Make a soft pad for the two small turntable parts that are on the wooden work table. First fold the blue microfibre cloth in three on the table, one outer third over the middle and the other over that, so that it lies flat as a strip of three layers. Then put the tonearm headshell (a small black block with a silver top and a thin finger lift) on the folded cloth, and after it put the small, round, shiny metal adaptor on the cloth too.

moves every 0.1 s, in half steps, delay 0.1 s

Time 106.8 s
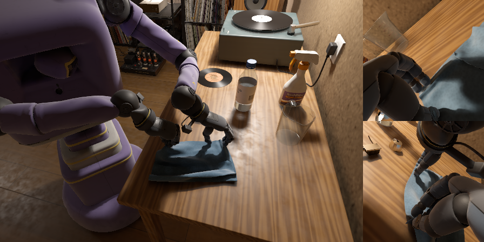C543 R487626362500600510599501488000t516532606i526543607m507543607e391576341 L526638370507600500400507505035t516486605i526435606m507435606e501602448

Lt502500501
L498502500500500502500
L498504500500500506500
L498506500500500506500
L496504502500500504500
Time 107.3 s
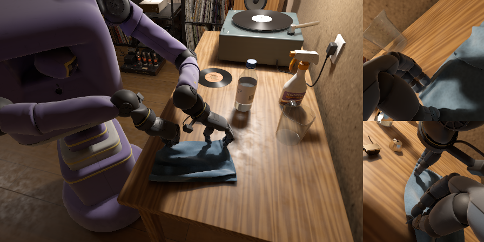C543 R487626362500600510599501488000t516532606i526543607m507543607e391576341 L526638370504600499400504505035t516485605i526435606m507435606e501602448

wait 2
Lt502500501i500501500m500501500
L494504500t501496500i500505500m500505500
L492504500t501495500
L490504502t501495500i500505500m500505500
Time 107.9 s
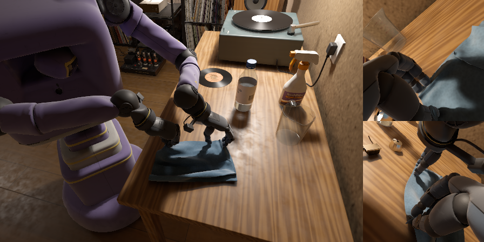C543 R487626362500600510599501488000t516532606i526543607m507543607e391576341 L525638370503600499400503505030t516483606i526437606m507437606e501602447

L488504502t501496500i500505500m500505500
L488504502t501496500i500505500m500505500
L488504502t501502500i500505500m500505500
L488504502i500505500m500505500
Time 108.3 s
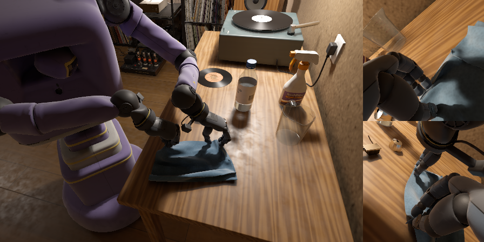C543 R487626362500600510599501487000t516532606i526543607m507543607e391577341 L524638370503600499400503505019t516478605i526443606m507443606e500603448

L488504502i500505500m500505500
L488504502i500505500m500505500
L488504502i500505500m500505500
Li500505500m500505500
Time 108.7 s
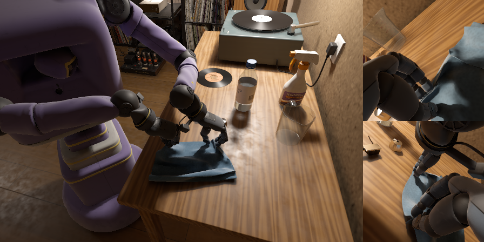C543 R487626362500600510599501488000t516532606i526543607m507543607e391576341 L522638370503600499400503504014t516479605i526449606m507449606e500603448

L492504502i500505500m500505500
Li500505500m500505500
Li500505500m500505500
Li500505500m500505500
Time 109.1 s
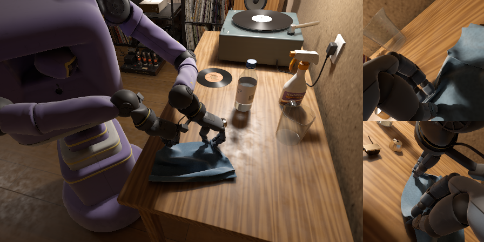C543 R487626362500600510599501488000t516532606i526543607m507543607e391576341 L522638370503600499400503504008t517479605i526455606m507455606e500603448

Lt500498500i500501500m500501500
Lt501487498i500506497m500503499
Lt502476493i500512492m500506496
Lt503470489i500517489m500509495
